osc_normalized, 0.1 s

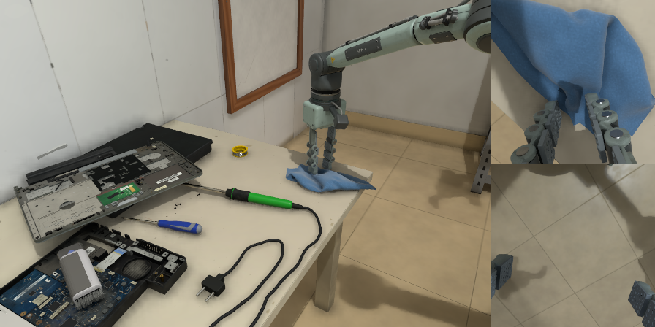R 548 90 189, 0 0 -100, 0 100 0, 116. L 547 625 24, 1 0 -100, -29 96 0, 29. Camera -154 906 465, 85 -12 -50, -17 -98 -5

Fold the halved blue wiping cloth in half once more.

[0.000, 0.000, 0.000, 0.000, 0.000, 0.000, -1.00, 0.002, -0.002, -0.002, 0.013, 0.011, 0.004, 0.50]
